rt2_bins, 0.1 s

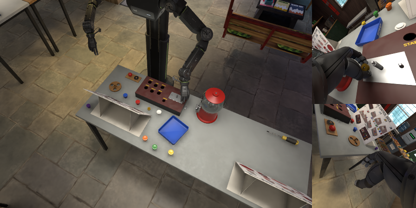R 396 -298 953, 0 0 -100, 76 65 0, 50, tips 13 8 104, 20 71 106, 5 71 105, -8 34 56, -18 33 50. L 439 502 874, 1 1 -100, -85 -52 -1, 20, tips 14 -23 105, 20 -55 105, 5 -56 105, -8 -34 55, -18 -32 50. Base. Camera 1252 720 2090, -47 -25 -84, -47 88 0

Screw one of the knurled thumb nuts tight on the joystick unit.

0 128 128 128 128 128 128 96 128 128 128 128 128 128 128 128 128 128 128 128 128 128 128 128 128 128 128 127 110 250 128 125 127 128 130 128 128 130 127 128 128 127 128 128 128 128 128 128
